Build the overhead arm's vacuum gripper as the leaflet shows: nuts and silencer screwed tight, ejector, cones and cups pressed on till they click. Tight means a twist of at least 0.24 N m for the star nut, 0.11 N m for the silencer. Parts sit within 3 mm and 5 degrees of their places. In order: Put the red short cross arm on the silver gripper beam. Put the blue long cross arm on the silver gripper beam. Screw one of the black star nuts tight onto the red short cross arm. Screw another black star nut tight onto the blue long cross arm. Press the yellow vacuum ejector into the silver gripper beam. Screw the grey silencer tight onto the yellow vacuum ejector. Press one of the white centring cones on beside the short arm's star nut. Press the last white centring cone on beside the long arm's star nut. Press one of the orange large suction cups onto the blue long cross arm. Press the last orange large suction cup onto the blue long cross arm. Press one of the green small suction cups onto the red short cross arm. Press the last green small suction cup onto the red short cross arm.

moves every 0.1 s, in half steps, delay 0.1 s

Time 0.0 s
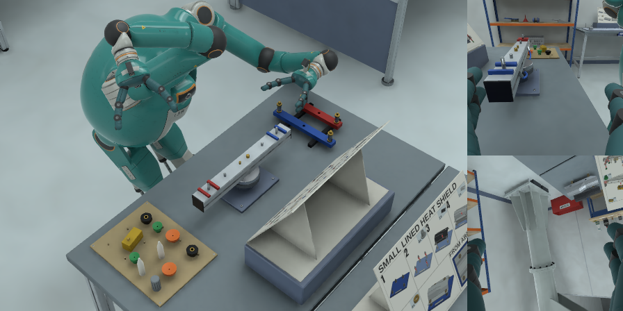C546 R431778554532549419594488530126t500425646i512574647m488574647e471782634 L525852652429506430430504571126t500575645i512426647m488426647e515882738

hold
R498492502 L500492500
R493476503498500498500e498484488 L500472500498500498500e500472502
R492456503e497472481 L498452502e497446504
R492446503498500498500e492462487 L498442502498500498500e495432503
R496448501e489466492 L498446500e494434501
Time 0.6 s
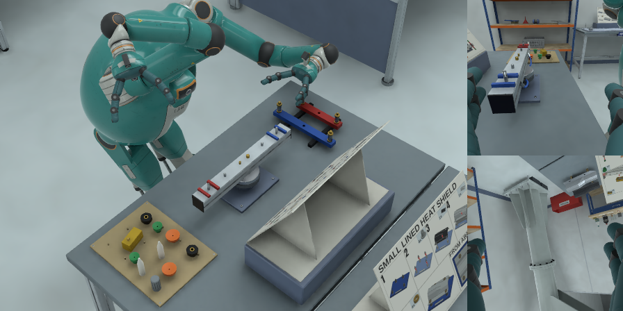C546 R429769555533548419594486530126t500425646i512574647m488574647e469776632 L524842652429507430430506571126t500575645i512426647m488426647e515872738

R500454502e488470498 L500452500e490436501
R502466498e490480501 L500466500e486440502
R509480495502500502500e492496503 L500486500502500502500e480446501
R513498494e498510500 L502506500504500503500e482466499
R511508495502500502500 L502514498e492490499
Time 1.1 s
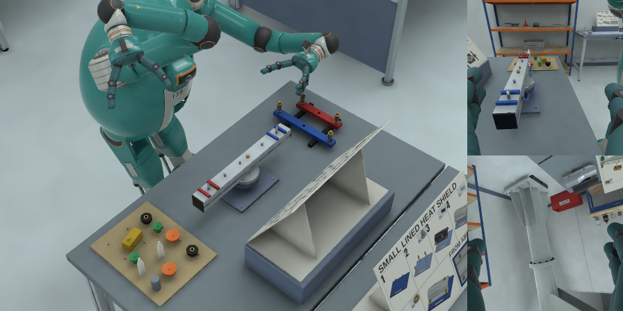C546 R430760554533548419594487530126t500425646i512574647m488574647e467773632 L524834652429507430430505571126t500575645i512426647m488426647e511856738

L502512498502500502500e500506502
R500496500
hold
hold
B501498492
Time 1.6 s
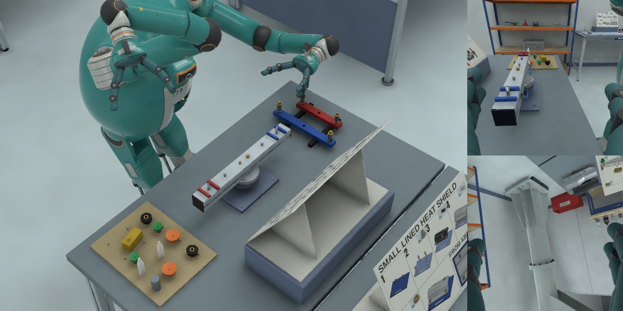C546 R431761554532549419595488530126t500425646i512574647m488574647e467774631 L525836652429506430430504571126t500575645i512426647m488426647e511857738

B504493477
B506488460
B508484447
B509482439
B510481435
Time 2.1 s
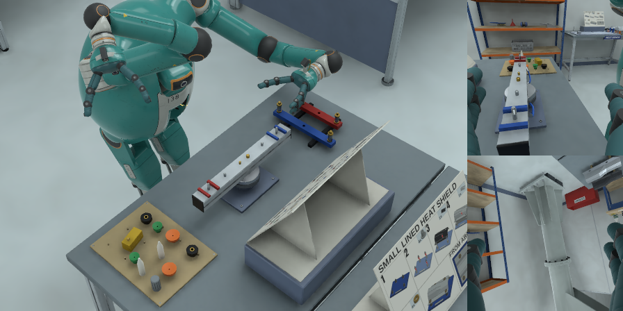C546 R409761544519549415598488515126t500425646i512574647m488574647e457774615 L517836627419506442442504581126t500575645i512426647m488426647e517857714

B509481437
B508483443
B507486454
B505491469
B502496486
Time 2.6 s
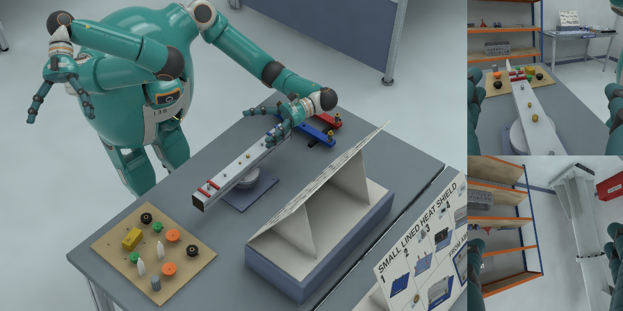C546 R380762537502549413599487495126t500425646i512574647m488574647e441774598 L502836597409507459459504591126t500575645i512426647m488426647e520857683

hold
hold
hold
hold
hold
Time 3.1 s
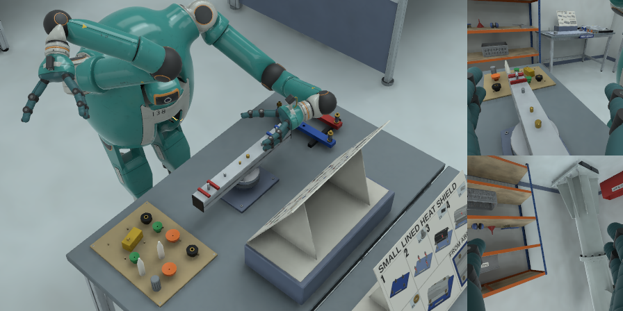C546 R380761538502549413599488495126t500425646i512574647m488574647e441774598 L502836597409506459459504591126t500575645i512426647m488426647e519857683

hold
R496502501501502504500
R488504498505504509500
R482506497506506511500
R476508497508508515500
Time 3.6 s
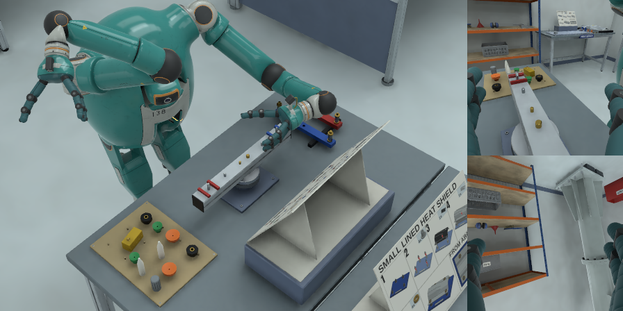C546 R377762538497552414599493492126t500425646i512574647m488574647e440775597 L502836597409506459459504591126t500575645i512426647m488426647e519857682

R472508498511510522500e494516473
R465510501516512527500e493520467
R459510502518514529500e491520466
R453506503521514533500e487522462
R448506509525516538500e486528458
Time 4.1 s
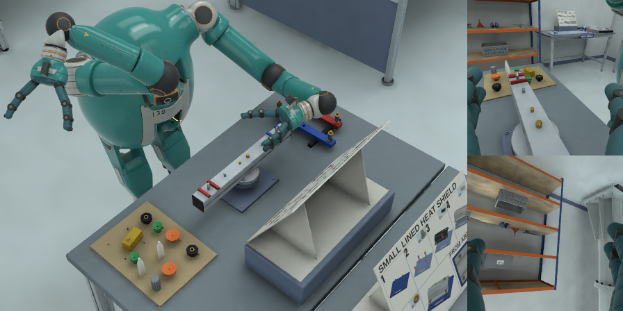C546 R366765538472560425596521482126t500425646i512574647m488574647e438780588 L502836597409507459459504591126t500575645i512426647m488426647e519857682

R445502514530520543500e484534455
R445496518534522545500e481540451
R444486524537524550500e475542448
R447480531543528553500e471548447
R452470538549530554500e468550445
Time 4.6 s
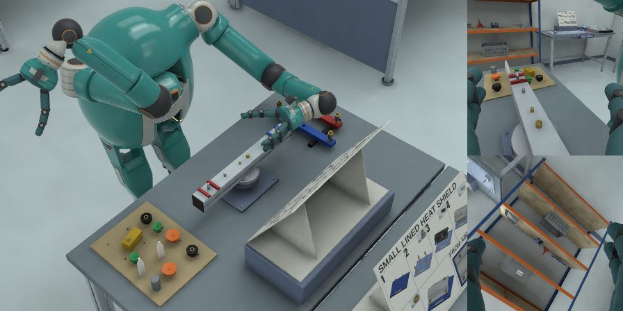C546 R350763545431559457571567479126t500425646i512574647m488574647e432791574 L502836597409506459459504591126t500575645i512426647m488426647e519857682

R461456543553534554500e459552446
R475446547558538557500e453560445
R491434549562542557500e447560448
R516428545567548556500e441566449
R541420538567556554500e434564452
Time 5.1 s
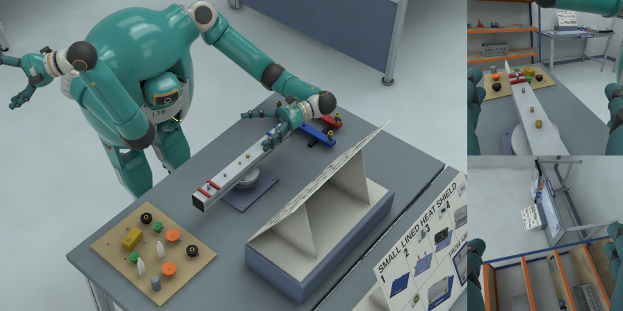C546 R346746559403520515522597511126t500425646i512574647m488574647e419806560 L502836597409507459459504591126t500575645i512426647m488426647e519857682

R571418526571564555500e425566457 L500500500
R602424511571572555500e419568460
R631436489567580552500e410564465
R654460468562588549500e407562472
R604492495534578531500e433546486
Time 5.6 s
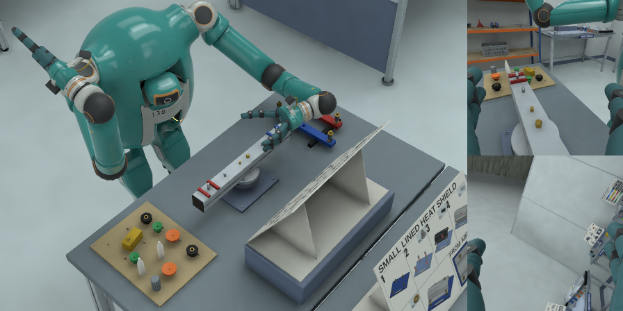C546 R377726561442451565506577564126t500425646i512574647m488574647e397823550 L502836597409507459459504591126t500575645i512426647m488426647e520857683

R530518541503562510500e470530498
R492524568488554498500e492520503
R491526563488554496500e497518504
R497524550492556497500e497518504
R502522539499560496500e497518504
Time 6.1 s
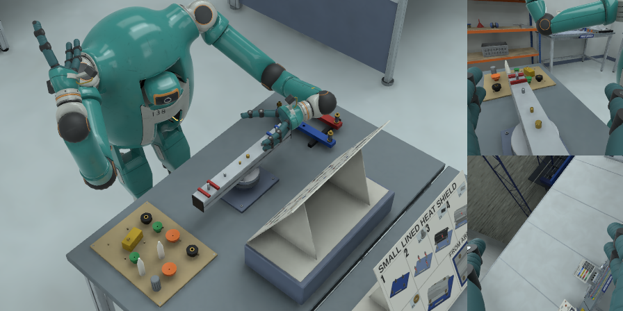C546 R382732575486452587537579549126t500425646i512574647m488574647e393830550 L502836597409506459459504591126t500575645i512426647m488426647e519857682

R506518525503562494500e499520506
R508514513509562493500e501518506
R506510501515562494500e503518507
R504506484519560493500e505518507
R496504471526560490500e507516507
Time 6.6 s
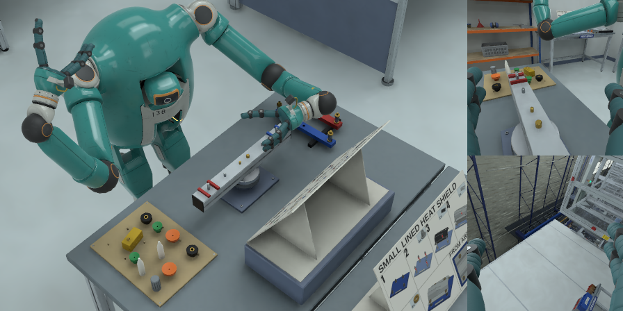C546 R385735577533442575565572527126t500425646i512574647m488574647e394836552 L502836597409506459459504591126t500575645i512426647m488426647e519857682

R488502458530560488500e509518509
R477504446536560487500e507518509
R473504450539556494500e501508504
R472506458542548502500e494498497
R465504463544544502500e489488492
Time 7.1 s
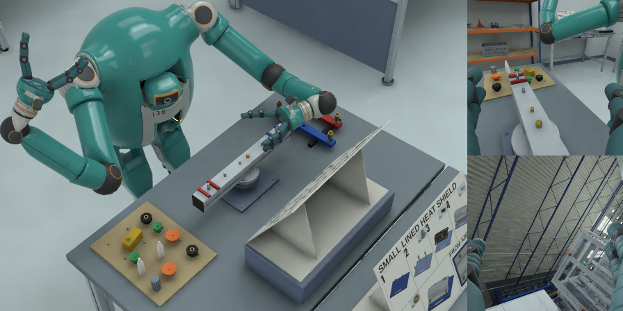C546 R379736563557422526579561510126t500425646i512574647m488574647e394838553 L502836597409507459459504591126t500575645i512426647m488426647e520857682

R459506460547540499500e487486490
R510496471526536514500e475488488
R583488486499532538500e462490486
R622492493484530554500e456490486
R628508492480528558500e454490485
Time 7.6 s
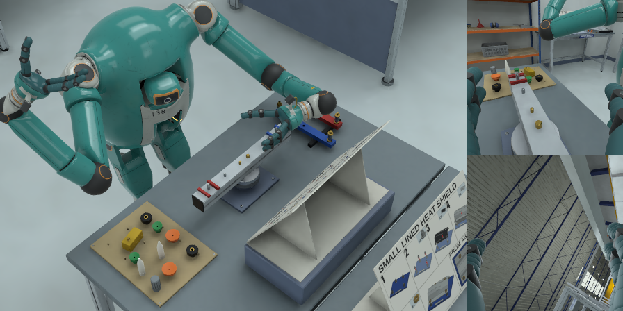C546 R391735556576436492564577492126t500425646i512574647m488574647e387835550 L502836597409506459459504591126t500575645i512426647m488426647e519857682

R625524488480526558500e455490487
R620540483480524558500e457490490
R612552482478522557500e457490492
R602564478478520557500
R593576473480520558500
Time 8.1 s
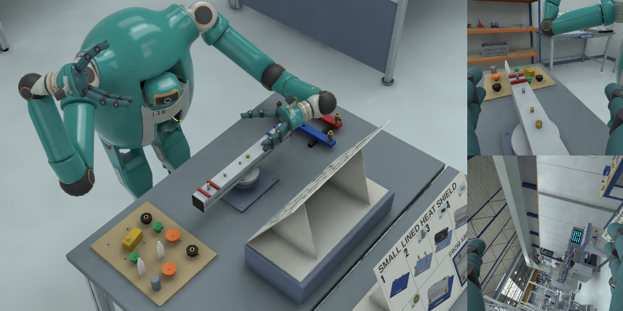C546 R423748551596481481511593465126t500425646i512574647m488574647e375832547 L502836597409506459459504591126t500575645i512426647m488426647e520857682

R581584471480518556500
R571590470480514554500
R559594468482514554500
R547598468482512552500
R535598469483510550500
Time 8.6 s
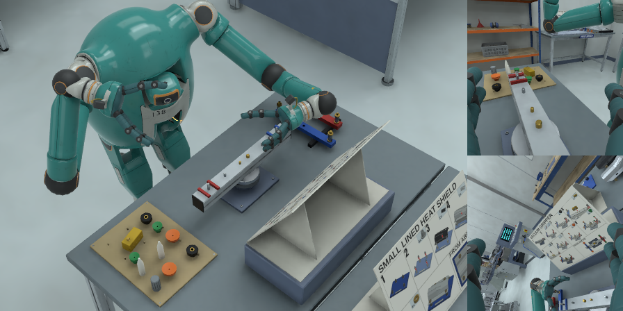C546 R441774542591525466460577451126t500425646i512574647m488574647e366829547 L502836597409507459459504591126t500575645i512426647m488426647e520857682

R525596467485508548500
R517592468487508545500
R508592471488506543500
R500588472488506541500
R494582473490506539500
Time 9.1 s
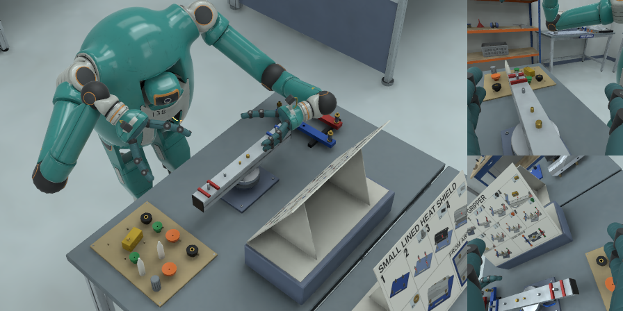C546 R444801533571554455430546446126t500425646i512574647m488574647e358828547 L502836597409506459459504591126t500575645i512426647m488426647e520857682

R489576476493504537500
R487570478493502535500
R485564480493502531500e479488503
R482556481494502527500
R482550485495502523500
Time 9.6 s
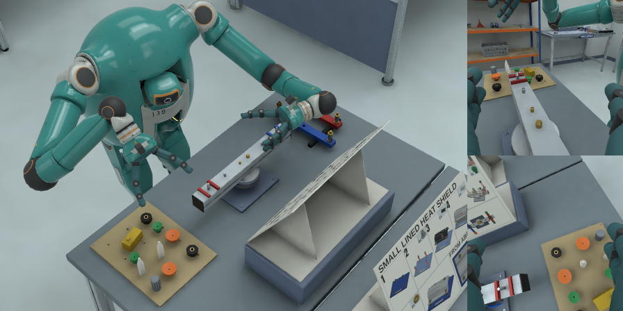C546 R440820527549570448418518446126t500425646i512574647m488574647e353825547 L502835597409507459459504591126t500575645i512426647m488426647e519857682

R484546488497502522500
R483536490497500520500
R485530492498500516500
R489524494498500512500
R491516495499502508500
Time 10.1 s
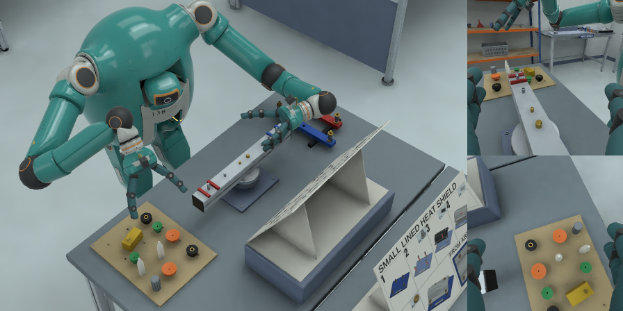C546 R435830524537576446416502446126t500425646i512574647m488574647e351825548 L502836597409506459459504591126t500575645i512426647m488426647e519857682

R495510495499502506500
hold
R500500500
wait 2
L505498507506498499500t500495500i500505500m500505500
L510496516514496498500t500488500i500512500m500512500
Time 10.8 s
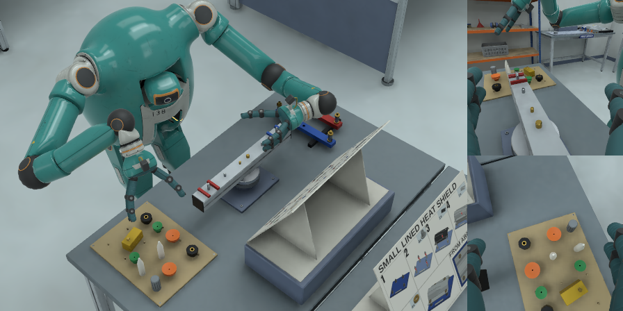C546 R434831523534577446415500447126t500425646i512574647m488574647e351825548 L502836598409508459459502591126t500574646i512427647m488427647e520856683

L516498527523494495500t500488500i500512500m500512500
L521502533529492492500t500490500i500511500m500511500
L523504536533492493500t500493500i500511500m500511500
L525506538533492493500t500494500i500511500m500511500
L525506538534492491500t500495500i500511500m500511500
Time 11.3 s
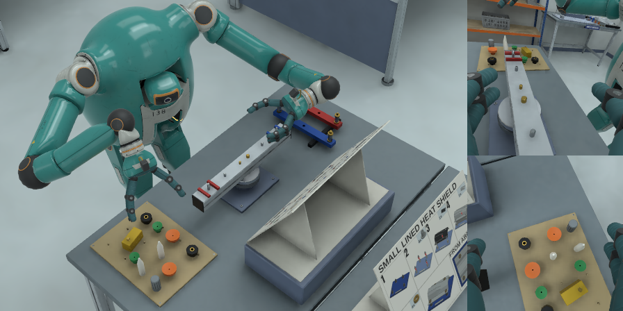C546 R434831523534577446415500447126t500425646i512574647m488574647e351825548 L508837607413525457452481586096t500559646i512446647m488446647e526852693

L525504538536490491500t500494500i500511500m500511500
L525506536535490493500t500493500i500511500m500511500
L525508538533490493500t500492500i500511500m500511500
L525508538531488492500t500491500i500512500m500512500
L525508538532486490500t500491500i500505500m500505500
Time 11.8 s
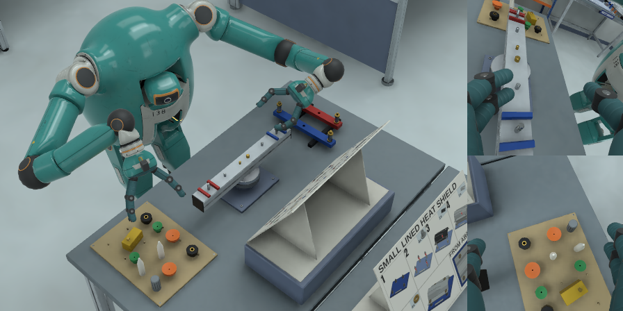C546 R434831523534577446415500447126t500425646i512574647m488574647e351825548 L515839617420545459441459570070t500549646i512461647m488461647e531844702

L525510538532486490500t500491500i500505500m500505500
L525510538532484490500t500492500i500503500m500503500
L525512538532482490500t500499500i500501500m500501500
L523514538530482490500t500490498i500510498m500510498
L523514538530482490500t500497500i500501500m500501500
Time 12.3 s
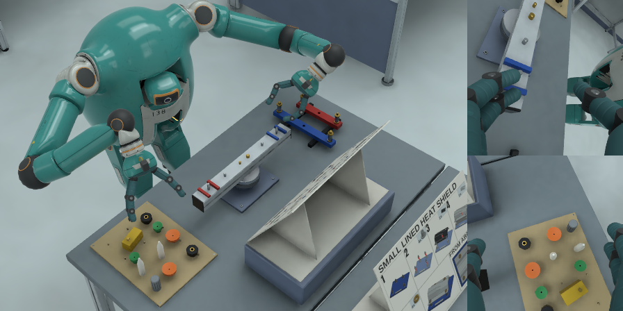C546 R434831523534577446415500447126t500425646i512574647m488574647e351825548 L522843628431563464428447545055t500539646i512467647m488467647e534836712

L523514536528480490500t500495500
L523514536528480490500
L525516538528480490500
L525518538526478490500
L523518538526476488500
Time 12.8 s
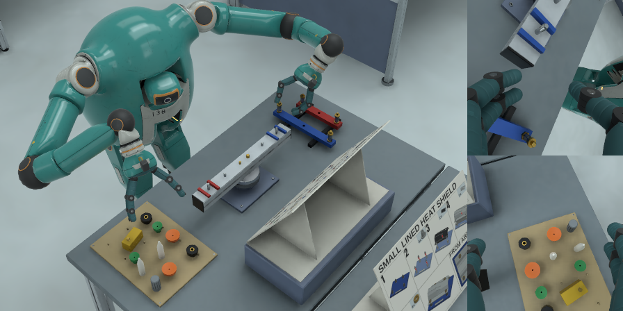C546 R434831523534577446415500447126t500425646i512574647m488574647e351825548 L529848638445578470417447515050t500534646i512467647m488467647e535829721

L523516536524476487500
L523516536524476487500
L523518538524476487500
L523516538522476487500
L523516538520474487500
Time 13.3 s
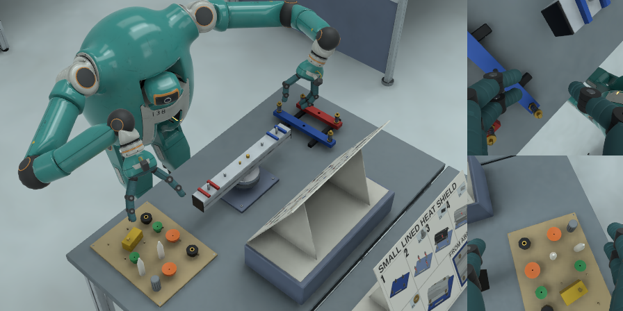C546 R434831523534577446415500447126t500425646i512574647m488574647e351825548 L536853649461589478411457483050t500534646i512467647m488467647e534822729

L523518538520472487500
L525518536520472485500
L523518536518474484500
L523518536516472484500
L523516538514472484500
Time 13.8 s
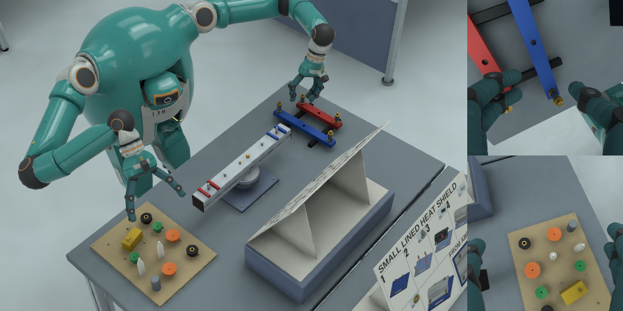C546 R434831523534577446415500447126t500425646i512574647m488574647e351825548 L543858659479597487415475453050t500534646i512467647m488467647e533816737

L523516538514472484500
L523518536515472482500
L521518533515472482500
L520518531514474484500
L515520524512480490500
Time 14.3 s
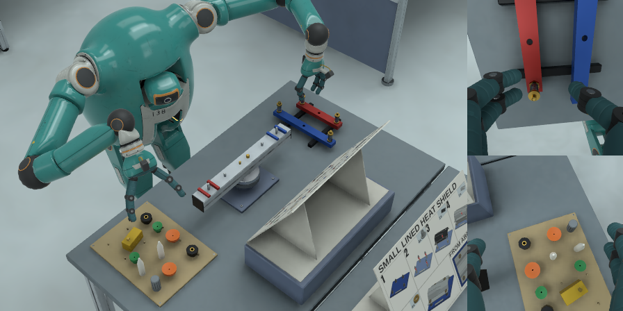C546 R434831523534577446415500447126t500425646i512574647m488574647e351825548 L549863669497600497428496430050t500534646i512467647m488467647e530811742

L510520516507488493500
L505512507
L502504502
hold
hold
L498520500t500495500i500505500m500505500
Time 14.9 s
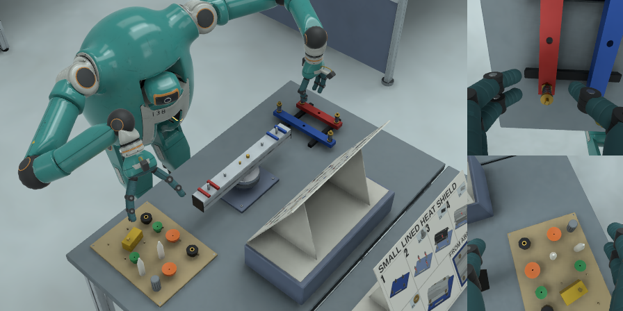C546 R434831523534577445415500447126t500425646i512574647m488574647e351825548 L551866671500600500432500426050t500534646i512467647m488467647e530811743

L496542499t500495499i500504499m500504499
L494552499498498500500t500482495i500514497m500514497
L494550499t500494499i500504499m500504499
L496542499498500500500t500486496i500511497m500511497
L498532500t500507502i500496501m500496501
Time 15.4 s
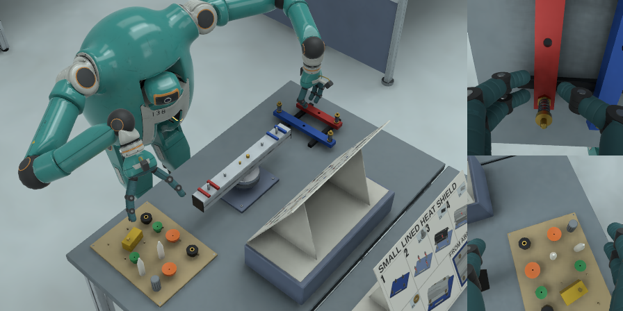C546 R434831523534577446415500447126t500425646i512574647m488574647e351825548 L549878671500600499433499426028t500522643i512477645m488477645e529816744

L502524500
L500522500t500510503i500493502m500493502
L500514500
hold
L500504500
Lt500496500i500504500m500502501
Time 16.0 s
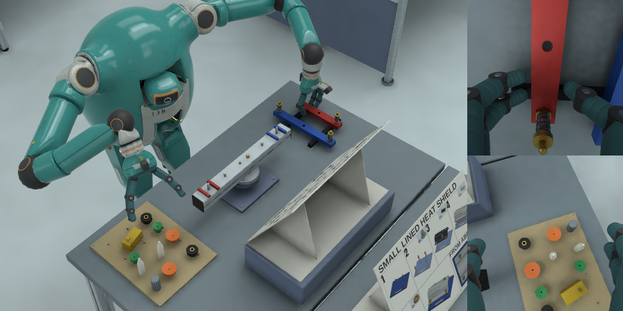C546 R434831523534577445415500447126t500425646i512574647m488574647e351825548 L550882671500600499433499426039t500529646i512472646m488474646e529818743

Lt500495500m500503501
Lt500495500i500505500m500503501
Lt500495500i500505500m500504501
Lt500495500i500504500
Lt500495500i500504500m500504500
Lt500500499i500504500m500505500
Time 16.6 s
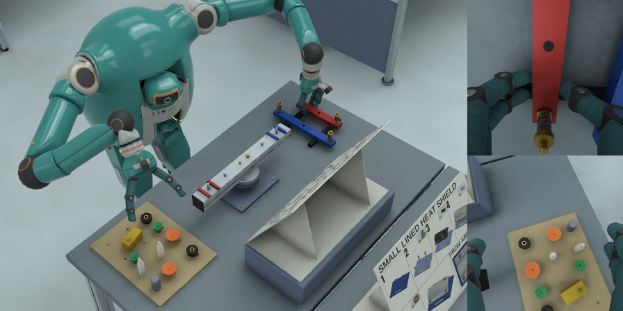C546 R434831523534577446415500447126t500425646i512574647m488574647e351825548 L550882671501600499433500426028t500522646i512479646m488475647e529818743

Lt500501500i500499500
Lm500505500
Li500499500
R500500500 Lm500504500
Lm500504500
Lm500501501
Lt500485494i500511496m500510497
Lt500471486i500522491m500521492
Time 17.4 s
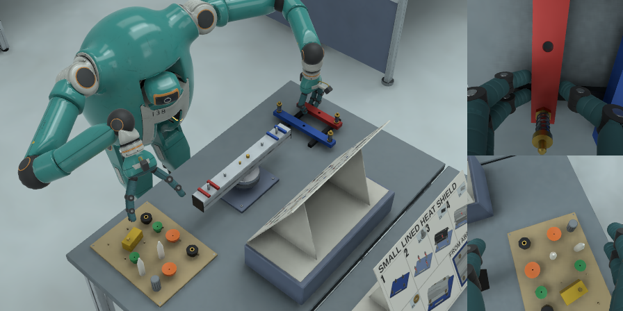C546 R434831523534577445415500447126t500425646i512574647m488574647e351825548 L550882671501600499433500426025t500521645i512479646m488479646e529818743

Lt500463478i500530486m500530486
Li500529487m500529487
Lt500466480
hold
hold
L496482497
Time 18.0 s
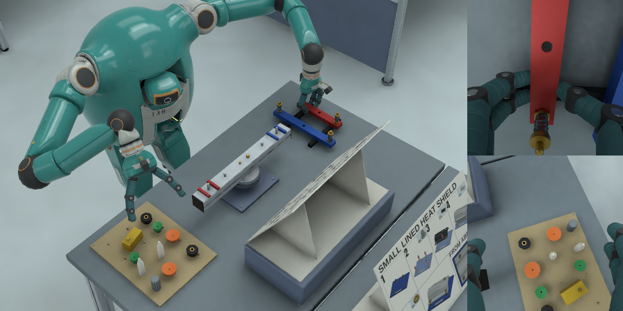C546 R434831523534577445415500447126t500425646i512574647m488574647e350825548 L550883671501600499433500426021t500518644i512480646m488480645e529818743

L493460493498500500500
L481448477493500493500
L464446458488500486500
L448448442485500480500
L437452430481500475500
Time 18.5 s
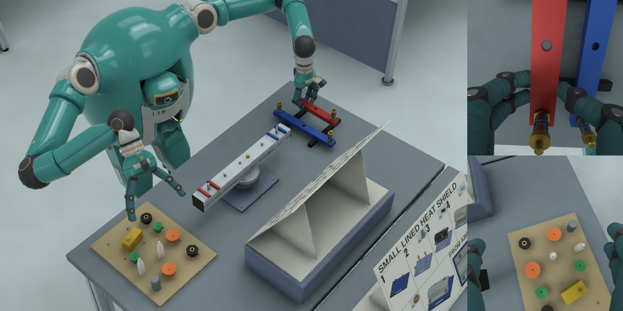C546 R434831523534576445415500447126t500425646i512574647m488574647e351825548 L542870662510599492433500426021t500518644i512480646m488480645e530815742

L432454426479500475500
L432454428477500476500
L434454428475500480500
L434456428474502482500
L434458426474502486500
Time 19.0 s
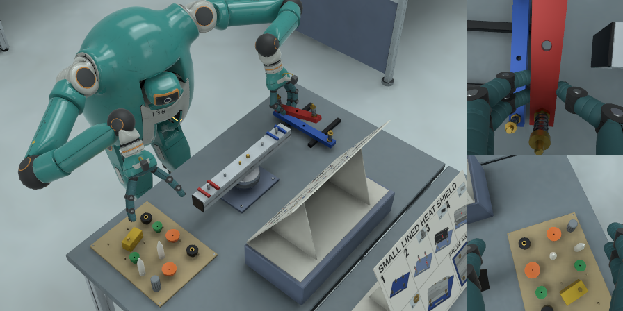C546 R434831523534577445415500447126t500425646i512574647m488574647e351825548 L524858642530591471432499426021t500518644i512480646m488480645e535822726

L432462426473502492500
L430468423476504499500
L431474421479504503500e504506402
L431480419485504506500e498498399
L431484419491506509500e492492398
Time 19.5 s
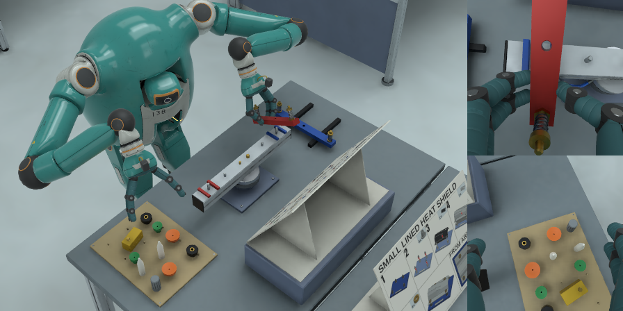C546 R434831523534577445415500447126t500425646i512574647m488574647e351825548 L505849620530583453430485430021t500518644i512480646m488480645e537826698

L429486419496504512500e489476397
L429488419502504514500e482460398
L429486417508504515500t500467481i500530486e471458395
L431488417516502514500e461452393
L429486417522502513500e449454392
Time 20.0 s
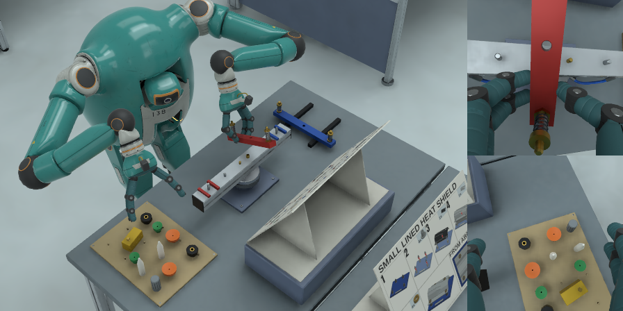C546 R434831523534577445415500447126t500425646i512574647m488574647e351825548 L485847597517589457431480431021t500518644i512480646m488480645e530816669

L429484417526502514500e438448394
L429488417529500512500e426446398
L431486417527500508500e411456404
L433486420527500506500e400462411
L438490426526500504500e398454425
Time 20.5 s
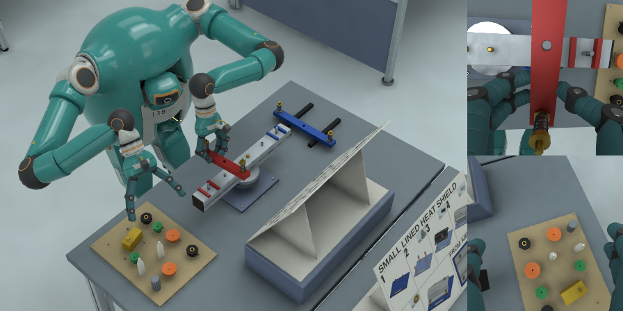C546 R434831523534576445415500447126t500425646i512574647m488574647e351825548 L466843575508598484432493427021t500518644i512480646m488480645e507803641

L455500445518500503500e419464448
L473504466510498501500
L488506484504498501500
hold
hold
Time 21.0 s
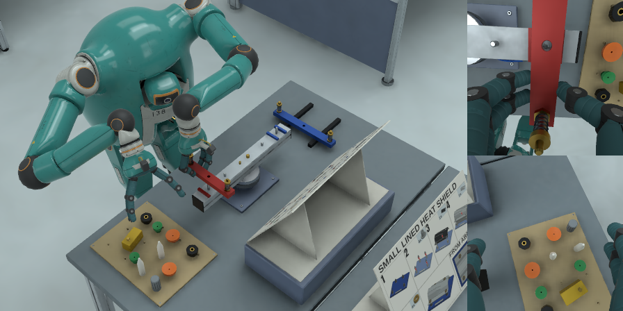C546 R434831523534577445415500447126t500425646i512574647m488574647e351825548 L458844566506600495433500426021t500518644i512480646m488480645e493799632

L502500500
hold
hold
L498506502500500498500
L493514503503498496500
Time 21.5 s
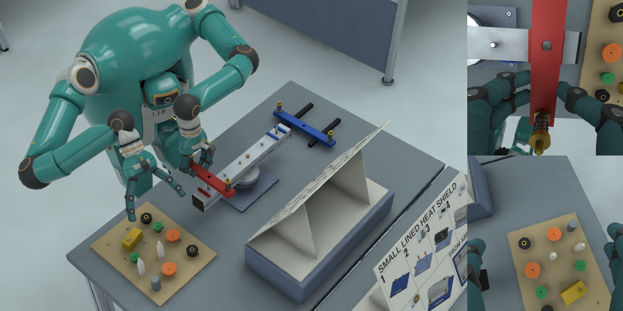C546 R434831523534577445415500447126t500425646i512574647m488574647e351825548 L458845566506600495433500426021t500518644i512480646m488480645e494799632

L493516503505498497500
L495514503503498496500
L498514502
L500512500
L500510500
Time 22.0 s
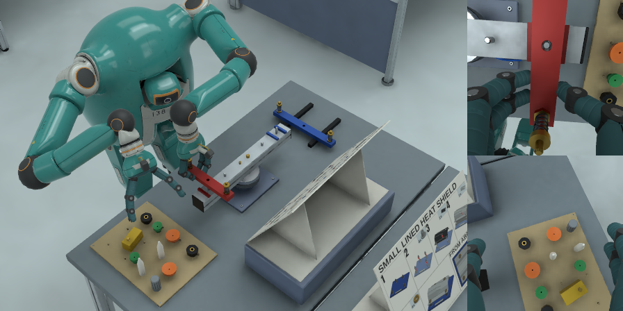C546 R434831523534577446415500447126t500425646i512574647m488574647e351825548 L457850567508600497434503425021t500518644i512480646m488480645e492801632

L500510500
hold
hold
Lt500467482i500530485m500529487
hold
